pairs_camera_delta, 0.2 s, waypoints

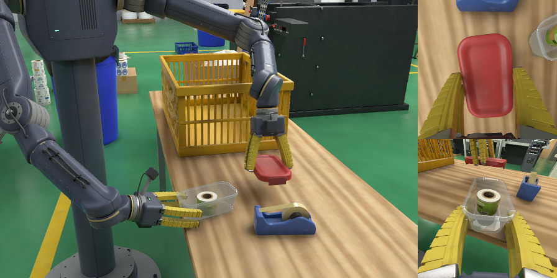R -48 189 1103, 85 11 51, 46 33 -83, 76. L 176 87 1211, 4 100 9, -99 6 -15, 94. Camera 603, 0 -93 -37

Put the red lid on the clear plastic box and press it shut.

R: position x=+0 y=+0 z=+0 rotation rx=+0.0 ry=+0.0 rz=+0.1 grip=-11 | L: position x=-19 y=+2 z=-12 rotation rx=+0.2 ry=+6.8 rz=+2.7 grip=-13
